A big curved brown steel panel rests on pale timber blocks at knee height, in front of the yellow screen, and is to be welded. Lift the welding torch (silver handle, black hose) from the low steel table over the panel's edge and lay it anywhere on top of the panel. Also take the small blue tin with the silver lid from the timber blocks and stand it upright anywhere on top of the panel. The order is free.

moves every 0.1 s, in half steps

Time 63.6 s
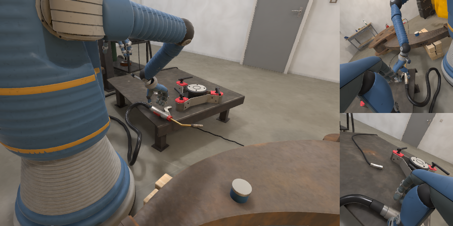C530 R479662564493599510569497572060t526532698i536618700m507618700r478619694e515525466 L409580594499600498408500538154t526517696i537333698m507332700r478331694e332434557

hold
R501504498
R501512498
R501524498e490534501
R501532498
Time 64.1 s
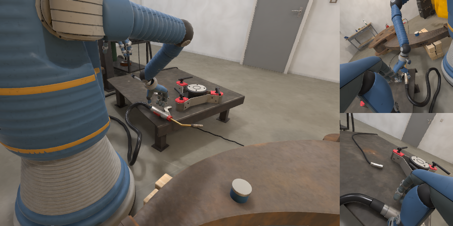C530 R479664564493599510569498572060t526532698i536618700m507618700r478619694e515526466 L409580594499600498408500538154t526517696i537333698m507332700r478331694e332434557

R501538498
R499540497
R499542497
R498540496
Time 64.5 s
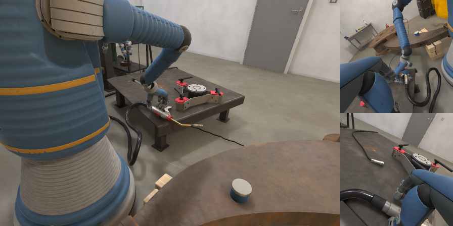C530 R479671564493599510569498572060t526532698i536618700m507618700r478619694e513532466 L409580595499600498408500538154t526517696i537333698m507332700r478331694e332434557

R498532499
R498524499
R500512500
hold
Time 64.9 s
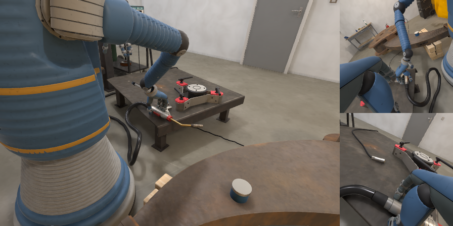C530 R479677565493599510569498572060t526532698i536618700m507618700r478618694e511536466 L409580594499600498408500538154t526517696i537333698m507332700r478331694e332434557

hold
Rr499501500
hold
hold
Rt500506500i500495500m500495500r500496500
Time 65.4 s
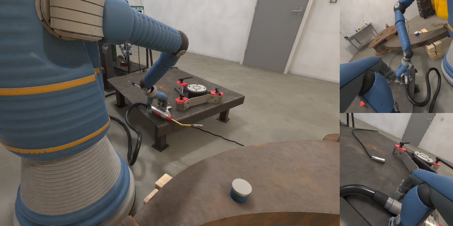C530 R479677564493599510569497572060t526532698i536617700m507618700r478618693e511536466 L409580594499600498408500538154t526517696i537333698m507332700r478331694e332434557

hold
Ri500495500m500495500r500496500
Rt500505500i501495500m500495500r500496500
Rt500504500i501495500m500495500r500496500
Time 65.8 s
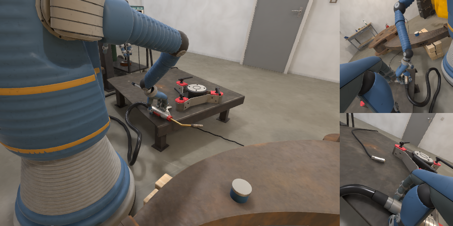C530 R479677564493599510569497572046t527539698i537610700m507611700r478612693e511537466 L409580594499600498408500538154t526517696i537333698m507332700r478331694e332434557

Rt500505500i500495500m500495500r500496500
Rt500505500i500495500m500495500r500496500
Rt500505500i500495500m500495500r500496500
Rt500505500i500495500m500495500r500496500
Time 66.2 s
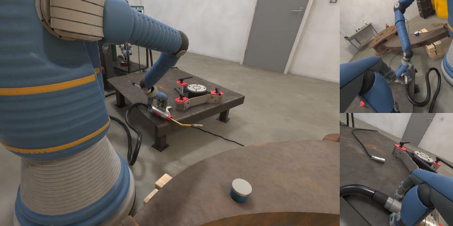C530 R479677564493599510569497572034t527544699i537604700m507604700r478607693e511537466 L409580594499600498408500538154t526517696i537333698m507332700r478331694e332434557

Rt500500499i500495500m500495500r500496500
Ri500499500m500495500r500496500
Rt500503500i500499500m499500500r500494500
Rt501517497i500493498m500498499r500493500
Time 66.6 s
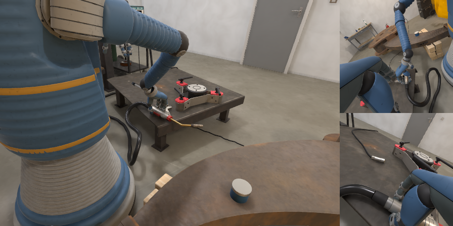C530 R479677564493599510569497572032t527544698i537602700m507601700r478601694e511537466 L409580595499600498408500538154t526517696i537333698m507332700r478331694e332434557

Rt502529492i499486495m500495497
Rt503536488i499481494m501491496r500495498
Rr501494498
Ri500481494
Rt503533489m500491497
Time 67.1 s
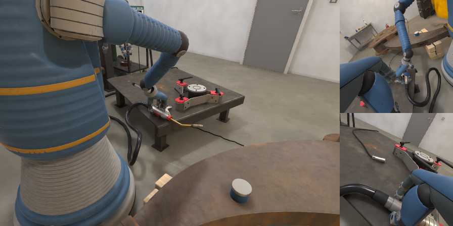C530 R479677564493599510569498573028t527548698i537602700m507601699r478601694e511537466 L409580594499600498408500538154t526517696i537333698m507332700r478331694e332434557

hold
hold
R500490500
R500488500
R500482500
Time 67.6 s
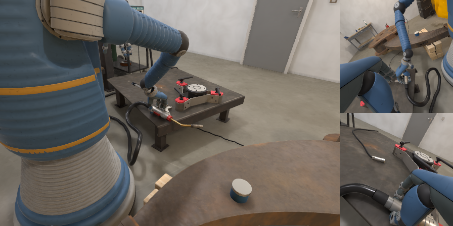C530 R479677564493599510569498572028t527548698i537602700m507601699r478601694e511536466 L409580595499600498408500538154t526517696i537333698m507332700r478331694e332434557

R500476500
R500470500
R500468500
R500468500i499480494r500492497
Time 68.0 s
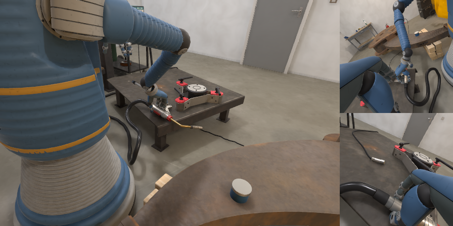C530 R479674564492599511569498572027t527549697i537601700m507601700r478602695e512534466 L409580595499600498408499538154t526517696i537333698m507332700r478331694e332434557

R500468500e500490504
R498462499
R498464499t502523492i499485495m500493497r501491497
R500466500t501515495m500498499r501491497
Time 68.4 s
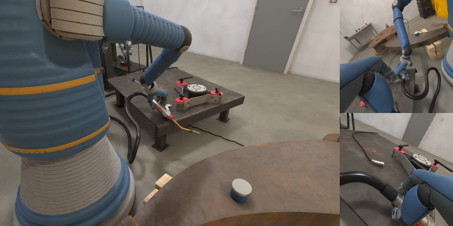C530 R479670565493599511569497572000t527564693i536589696m507591696r478600694e514531465 L409580594499600498408500538154t526517696i537333698m507332700r478331694e332434557

R502470501t502514496i500493498
R502470501t502515495i500493498m500499500r501490496
R503472499t502516495m500498500r501489496
Rm500497500
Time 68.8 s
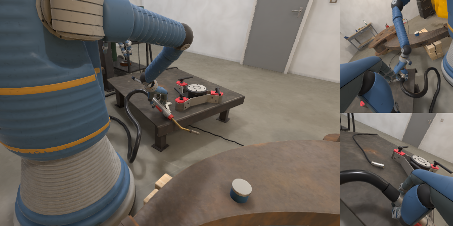C530 R479667565492599511569497573000t527565693i536587696m507590696r478600694e515529465 L409580595499600498408500538154t526517696i537333698m507332700r478331694e332434557

R501484498
Rt502516495i500492498r501488495
Rm500498500
hold
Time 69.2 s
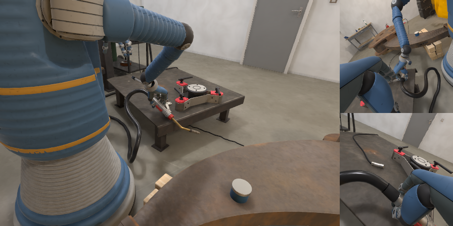C530 R479667565492599511569497573000t526565694i537588697m507588696r478600694e515529465 L409580595499600498408500538154t526517696i537333698m507332700r478331694e332434557

Rt503517494i500491497m500497499
Ri500490497
hold
R498488499496502495500r501488495
R497488501494502494500
R494486501492502490500t502517495
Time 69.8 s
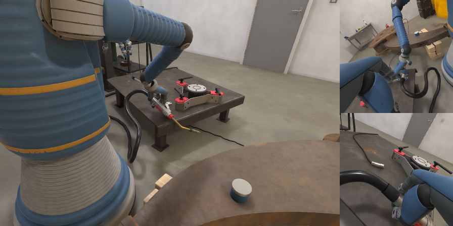C530 R479667565493599510568497573000t527564694i537587697m507588696r478600694e514528466 L409580595499600498408499538154t526517696i537333698m507332700r478331694e332434557

R496486502490504489500m500497499
R495484504490504489500
R495484504490502489500t503518494
R495482504490502489500r501487495
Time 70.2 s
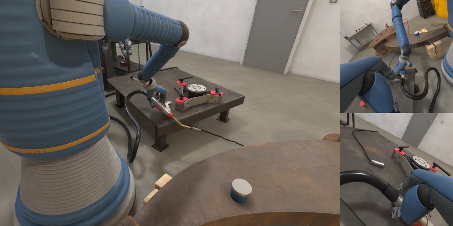C530 R478666566497600506569497573000t527564695i537587697m507587696r478600694e510527469 L409580595499600498408499538154t526517696i537333698m507332700r478331694e332434557

R493484503490502489500
R493484503490502489500t502518494m501497498
R496486502492502490500
R496486502492502490500
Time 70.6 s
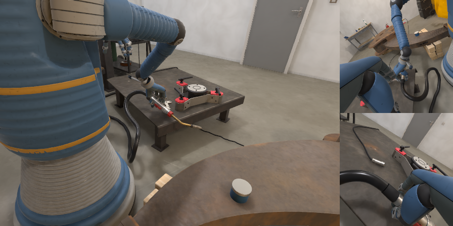C530 R477666566502600502568497573000t527564695i537587697m508587696r478600694e507526472 L409580595499600498408499538154t526517696i537333698m507332700r478331694e332434557

Ri499491497
hold
Rm500497498
R500488500
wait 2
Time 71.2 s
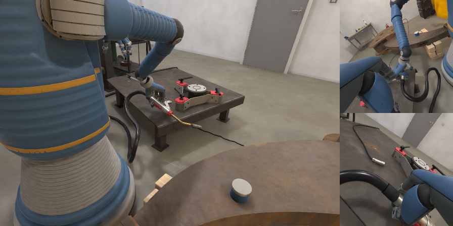C530 R477665566503600501568497573000t527564695i536588697m508587696r478599694e505525473 L409580595499600498408499538154t526517696i537333698m507332700r478331694e332434557

R499482494496502495500t502517494r502487494
R496476491495502492500
R494464484493502489500
R490458479492502486500e480478516
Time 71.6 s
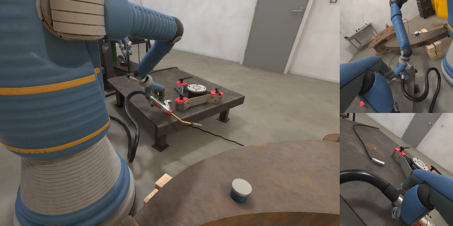C530 R477663565506600500568496573000t527564695i536588697m508586695r479599693e504524474 L409580595499600498408500538154t526517696i537333698m507332700r478331694e332434557

R487454475489502484500e477474518
R488454474489502484500t501517495m500496498
R489456472486502484500t501516495i500491498
R493454474488502485500
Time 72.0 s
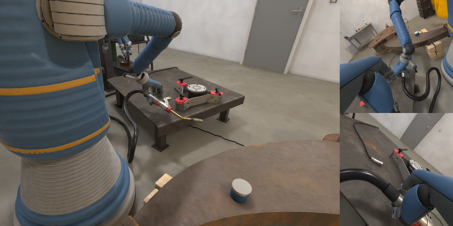C530 R475657561514599496568493573000t527563695i536588698m508586695r479598693e503519476 L409580595499600498408499538154t526517696i537333698m507332700r478331694e332434557

R495456471488502485500i500491497
R500456469490502486500
R510460466491502487500
R518462464492502490500
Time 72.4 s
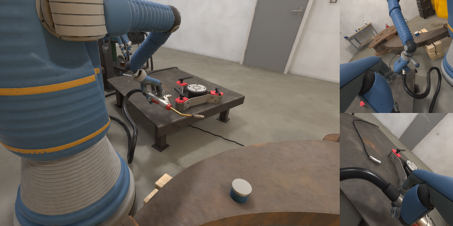C530 R475652556520598493568491573000t528563695i536587697m508586695r479598693e501513477 L409580595499600498408499538154t526517696i537333698m507332700r478331694e332434557

R526466462493502493500
R533466459493504493500t500517494m500496498
R538468458
R540466459e527478484
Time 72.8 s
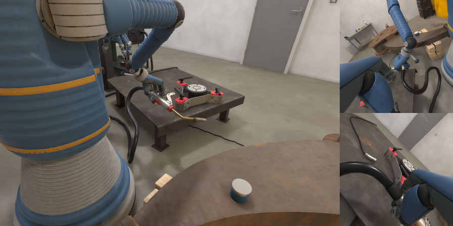C530 R481648549522597492568491573000t528565695i536586697m508584694r479597692e505508475 L409580594499600498408500538154t526517696i537333698m507332700r478331694e332434557

R540468459494502494500t500515495
R540468459i500493498
R542468460m500497499
R543470458r500489495
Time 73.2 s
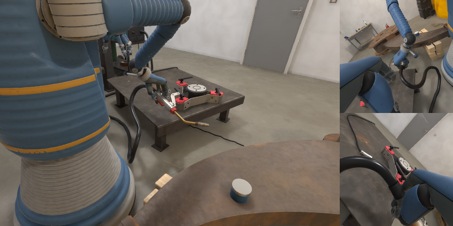C530 R487645543523597491567491573000t527565695i537585697m507583694r479596692e511504471 L409580594499600498408500538154t526517696i537333698m507332700r478331694e332434557

R545474460t500515495
R543478458496504495500i500492497m500496498
R546482458t500516495e524496480
R546482458e526498478
